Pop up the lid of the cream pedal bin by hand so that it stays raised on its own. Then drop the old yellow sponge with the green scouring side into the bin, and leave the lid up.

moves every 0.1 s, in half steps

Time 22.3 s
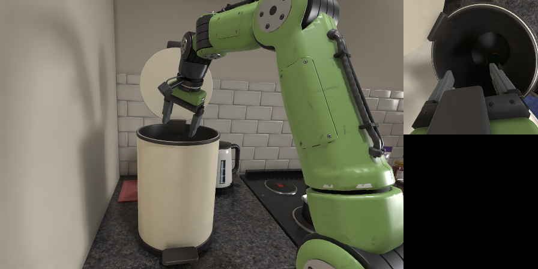C514 R485534410480592535588532465089e531477334

R496428460498498499500
R516432438
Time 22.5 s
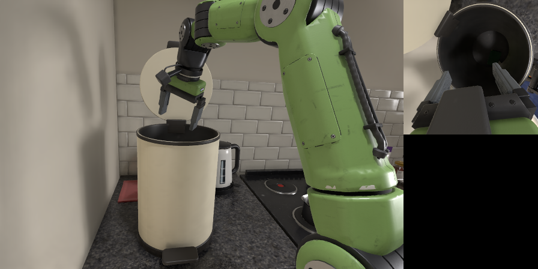C514 R484527406480592534588532466094e531476331

R539446423500500500500
R550456418
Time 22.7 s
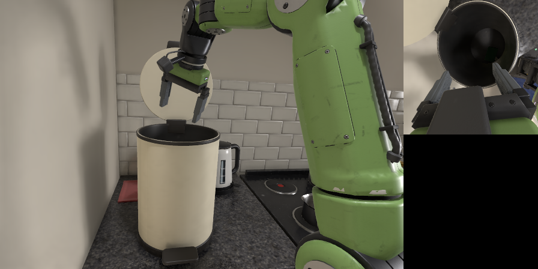C514 R488521398480592534588532466094e535473324

R546460421
R535470439
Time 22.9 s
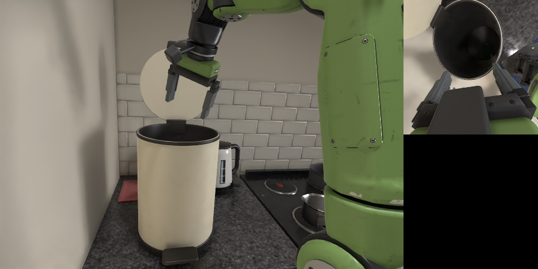C514 R493517390480592535588532466094e540470316

R523480459
R514490479
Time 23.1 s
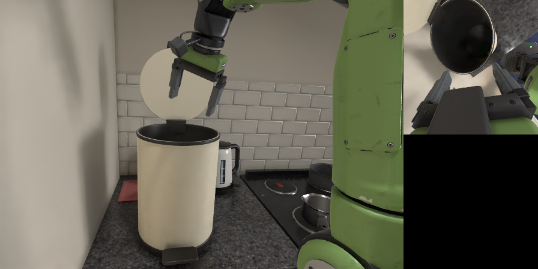C514 R495514385480592535588532466094e542469311

hold
hold
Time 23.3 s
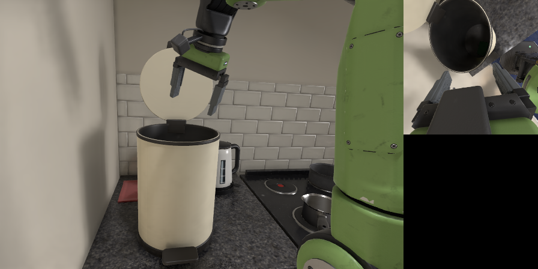C514 R496514384480592534588532466094e543469310

hold
hold
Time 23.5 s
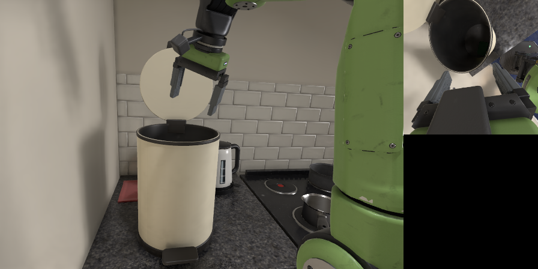C514 R496514384480592534588532466094e542469310

hold
hold
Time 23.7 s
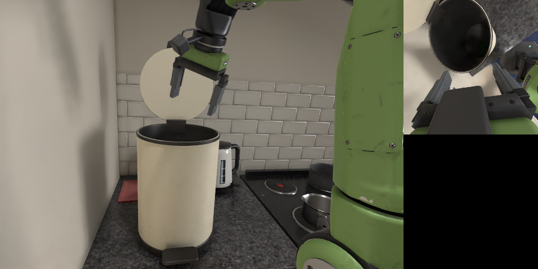C514 R496514384480592534588532466094e542469310

hold
hold
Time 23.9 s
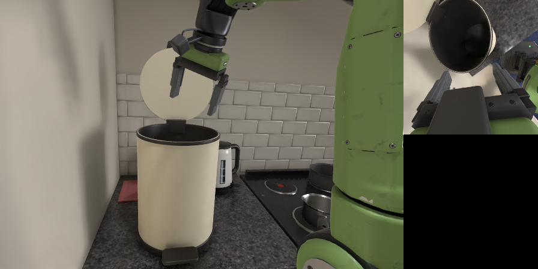C514 R496514384480592534588532466094e542469310

hold
hold
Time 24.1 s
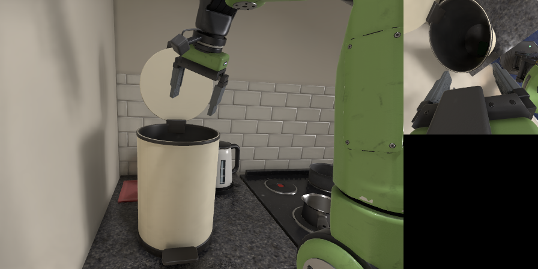C514 R496514384480592534588532466094e542469310

hold
hold
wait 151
done
